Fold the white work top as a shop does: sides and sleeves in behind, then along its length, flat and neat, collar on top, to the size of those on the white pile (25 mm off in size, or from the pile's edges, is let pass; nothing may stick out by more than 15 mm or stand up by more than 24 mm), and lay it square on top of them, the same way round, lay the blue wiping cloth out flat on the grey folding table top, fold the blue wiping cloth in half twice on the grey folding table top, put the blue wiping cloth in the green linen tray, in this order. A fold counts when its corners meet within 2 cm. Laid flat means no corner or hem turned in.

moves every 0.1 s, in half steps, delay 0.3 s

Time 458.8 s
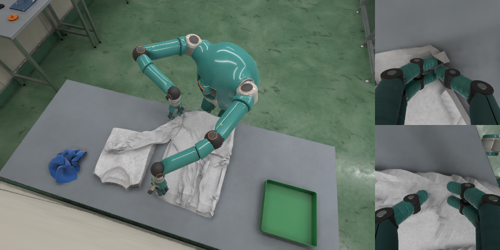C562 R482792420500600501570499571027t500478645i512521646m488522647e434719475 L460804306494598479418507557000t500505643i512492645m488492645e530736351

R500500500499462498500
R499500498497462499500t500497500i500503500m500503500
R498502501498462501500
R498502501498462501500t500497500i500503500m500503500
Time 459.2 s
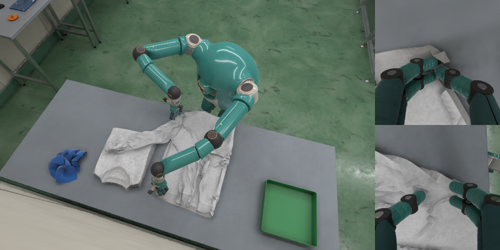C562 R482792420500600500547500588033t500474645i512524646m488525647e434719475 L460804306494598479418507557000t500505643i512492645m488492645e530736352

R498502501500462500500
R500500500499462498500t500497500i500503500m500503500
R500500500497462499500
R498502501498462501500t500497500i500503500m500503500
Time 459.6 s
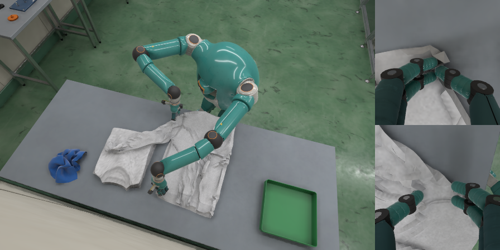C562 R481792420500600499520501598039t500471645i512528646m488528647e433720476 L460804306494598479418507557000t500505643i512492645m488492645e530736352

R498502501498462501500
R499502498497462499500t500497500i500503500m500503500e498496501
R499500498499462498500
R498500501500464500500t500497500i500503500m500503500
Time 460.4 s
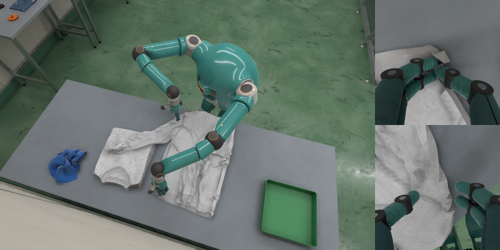C562 R481792420502600497464503593051t500465645i512533646m488533647e432720477 L460804306494598479418507557000t500505643i512492645m488492645e531736350

R500500500499488498500
hold
R500500500500500500500
hold
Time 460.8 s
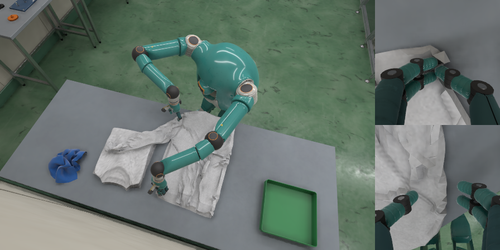C562 R481793420502600497444504583055t500464645i512536646m488536647e432721478 L460804306494598479418507557000t500505643i512492645m488492645e531736350

R500502500
R502510499
R502518499
R502526496
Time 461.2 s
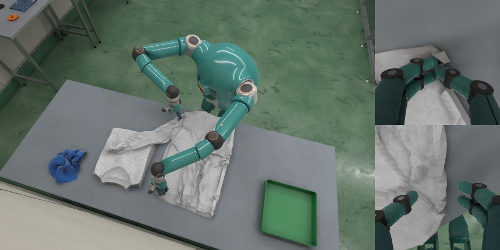C562 R481793420502600497442504582055t500464645i512536646m488536647e432721478 L460804306494598479418507557000t500505643i512492645m488492645e531736350

R502532496
R502530499
R502526499
R502522499
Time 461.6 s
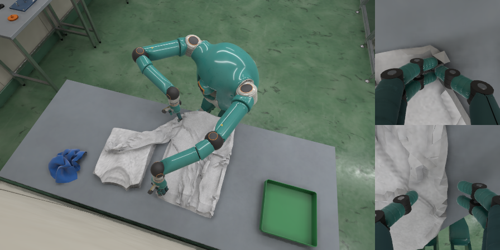C562 R481796419502600497443504582055t500464645i512536646m488536647e432724477 L460804306494598479418507557000t500505643i512492645m488492645e531736350

R500518500
R500512500
R500510500
hold
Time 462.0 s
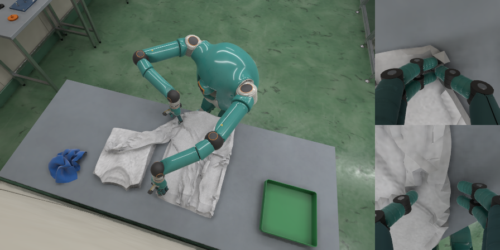C562 R481802419502600497443504582055t500464645i512536646m488536647e432727476 L460804306494598479418507557000t500505643i512492645m488492645e531736350

hold
hold
R499500498t500501500i500499500m500499500
Rt500505500i500496500m500496500
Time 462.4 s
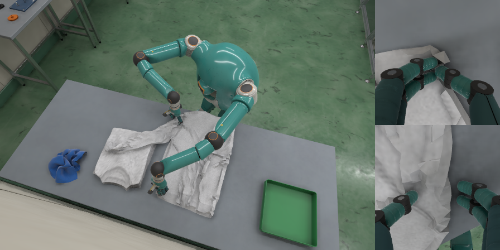C562 R481804419502600497443504582055t500464645i512536646m488536647e432729476 L460804306494598479418507557000t500505643i512492645m488492645e531736350

R501500497i500495500m500495500
Rt500508500i500492500m500491500
R502500499t500504500i500495500m500495500
R502500499t500507500i500492500m500492500
R502500496t500504500i500495500
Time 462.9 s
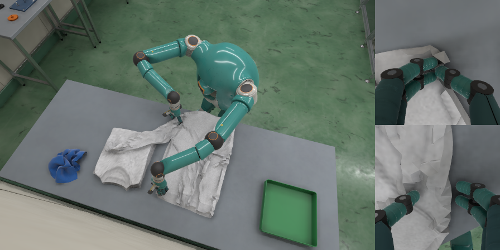C562 R481804419502600497443504582049t500467645i512533646m488533647e432729476 L460804306494598479418507557000t500505643i512492645m488492645e531736350

Rt500508500i500492500m500491500
Rt500504500i500495500m500495500
R502500499t500507500i500492500m500492500
Rt500504500i500495500
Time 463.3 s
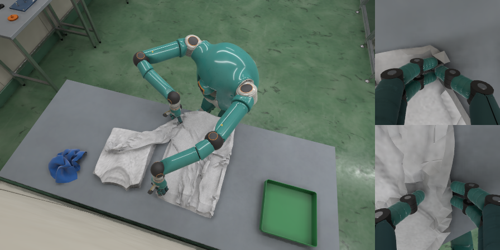C562 R482804418502600497443504582034t500474645i512525647m488525647e433729475 L460804306494598479418507557000t500505643i512492645m488492645e531736350

R502500496t500504500i500495500m500494500
Rt500504500i500495500m500494500
Rt500504500i500495500m500494500
Rt500504500i500495500m500494500
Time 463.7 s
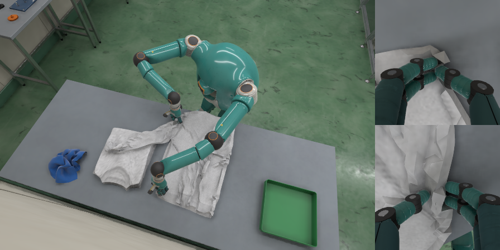C562 R482804418502600497443504582019t500481645i512518647m488517647e433729475 L460804306494598479418507557000t500505643i512492645m488492645e531736350

R500500500t500505500i500495500m500494500
Rt500505500i500495500m500494499
Rt500505500i500494500m500493499
Rt500506499i500494499m500493499
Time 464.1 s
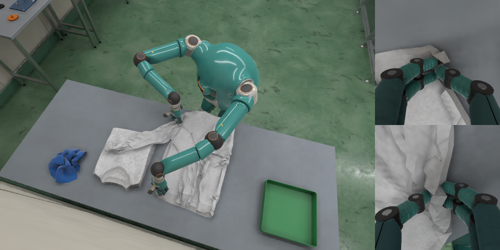C562 R482804417502600497443504582009t500485645i512512647m488510647e433729474 L460804306494598479418507557000t500505643i512492645m488492645e531736350

Rt500502499i500493499m500493499
Ri500494499
Ri500494500
Rt500507497i500497498m500495497
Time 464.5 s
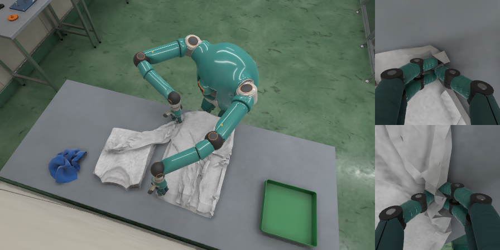C562 R482804417502600496443504582002t500488646i512508647m488506648e433729474 L460804306494598479418507557000t500505643i512492645m488492645e531736350

Rt500513495i500493496m500491496
Rt500518492i500489494m500487493
Rt500518492i500488494m500486493
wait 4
R504490499501498502500 L502494499
R509480499501494502500e506480491 L503488498
R513468498501492502500 L507480496
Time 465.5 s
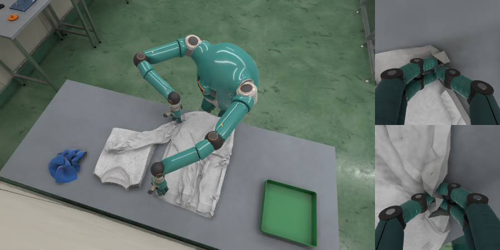C562 R482804417502600497443504582000t500488646i512504646m488504647e433729474 L460804306494598479418507557000t500505643i512492645m488492645e531736350

R518460498504490502500 L511474495
R521458495504490502500 L514474495
R523458494504490502500 L514476495
R528464495503488501500 L514480493500498500500
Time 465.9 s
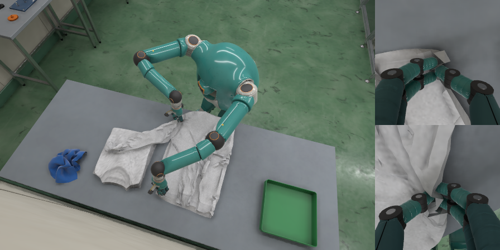C562 R484799417501600498439503579000t500488646i512504646m488504647e434725473 L461801305494598479418507557000t500505643i512492645m488492645e532734350

R532468493501488502500 L517482493
R537472490500488500500 L519484492503496501500
R543474488500488500500 L522486493503494501500
R543476488500488500500 L523488492
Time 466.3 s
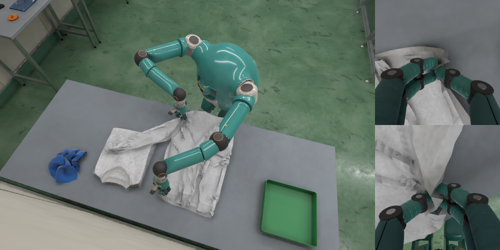C562 R490791416500600500433500574000t500488646i512504646m488504647e437720469 L464796304494598479417507556000t500505643i512492645m488492645e536731347

R541478489500488500500 L523490492501496502500
R541482489502488499500 L523492492503494501500
R543484488500488500500 L525494490503494501500
R544492487500488500500 L525496490503496501500
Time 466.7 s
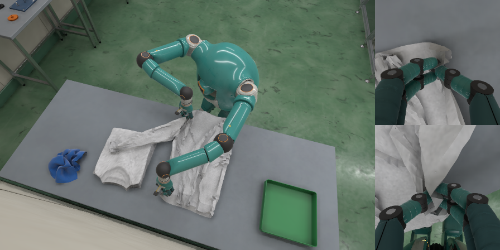C562 R498785414500600500426500568000t500488646i512504646m488504647e441717462 L469793303494598480416506553000t500505643i512492645m488492645e540729344

R544500487500488500500 L525498490503496501500
R544504487500490500500 L525502490502494499500
R544506487500490500500 L525502490502494499500
R546508486499490498500e535498469 L528504491503496501500
